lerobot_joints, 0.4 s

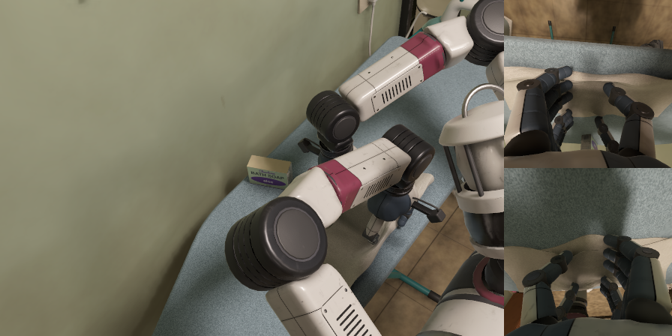R joints 149 31 67 108 -60 -81 158, 550 -116 909, -10 -2 -100, 1 -100 2, 47, tips 0 -33 145, 23 32 146, 0 32 146, -23 32 147. L joints 155 -3 76 105 -62 -67 9, 455 -114 907, 10 -2 -100, 1 100 -2, 47, tips 0 33 145, 23 -32 147, 0 -32 147, -23 -32 146. Torso joints 68. Camera 191 434 1796, 49 -43 -76, -75 -65 -11
{"right_j1.pos": 149.5, "right_j2.pos": 30.9, "right_j3.pos": 67.4, "right_j4.pos": 108.3, "right_j5.pos": -60.4, "right_j6.pos": -80.8, "right_j7.pos": 157.7, "right_grip.pos": 37, "right_thumb_x.pos": 0.0, "right_thumb_y.pos": -33.3, "right_thumb_z.pos": 145.1, "right_index_x.pos": 23.0, "right_index_y.pos": 31.6, "right_index_z.pos": 146.3, "right_middle_x.pos": 0.0, "right_middle_y.pos": 31.6, "right_middle_z.pos": 146.4, "right_ring_x.pos": -23.0, "right_ring_y.pos": 32.2, "right_ring_z.pos": 147.0, "left_j1.pos": 154.6, "left_j2.pos": -3.2, "left_j3.pos": 76.0, "left_j4.pos": 105.3, "left_j5.pos": -61.7, "left_j6.pos": -67.3, "left_j7.pos": 8.9, "left_grip.pos": 38, "left_thumb_x.pos": 0.0, "left_thumb_y.pos": 33.3, "left_thumb_z.pos": 144.8, "left_index_x.pos": 23.0, "left_index_y.pos": -32.0, "left_index_z.pos": 146.6, "left_middle_x.pos": 0.0, "left_middle_y.pos": -31.8, "left_middle_z.pos": 146.6, "left_ring_x.pos": -23.0, "left_ring_y.pos": -31.8, "left_ring_z.pos": 146.5, "t1.pos": 68.2}

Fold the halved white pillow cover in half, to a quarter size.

{"right_j1.pos": 148.7, "right_j2.pos": 30.8, "right_j3.pos": 66.4, "right_j4.pos": 108.9, "right_j5.pos": -61.4, "right_j6.pos": -79.5, "right_j7.pos": 158.0, "right_grip.pos": 38, "right_thumb_x.pos": 0.0, "right_thumb_y.pos": -33.4, "right_thumb_z.pos": 145.1, "right_index_x.pos": 23.0, "right_index_y.pos": 31.4, "right_index_z.pos": 146.3, "right_middle_x.pos": 0.0, "right_middle_y.pos": 31.8, "right_middle_z.pos": 146.4, "right_ring_x.pos": -23.0, "right_ring_y.pos": 32.5, "right_ring_z.pos": 147.0, "left_j1.pos": 154.0, "left_j2.pos": -3.8, "left_j3.pos": 74.9, "left_j4.pos": 105.7, "left_j5.pos": -62.5, "left_j6.pos": -66.1, "left_j7.pos": 9.4, "left_grip.pos": 38, "left_thumb_x.pos": 0.0, "left_thumb_y.pos": 33.4, "left_thumb_z.pos": 144.9, "left_index_x.pos": 23.0, "left_index_y.pos": -32.2, "left_index_z.pos": 146.6, "left_middle_x.pos": 0.0, "left_middle_y.pos": -32.1, "left_middle_z.pos": 146.6, "left_ring_x.pos": -23.0, "left_ring_y.pos": -31.8, "left_ring_z.pos": 146.5, "t1.pos": 68.5}
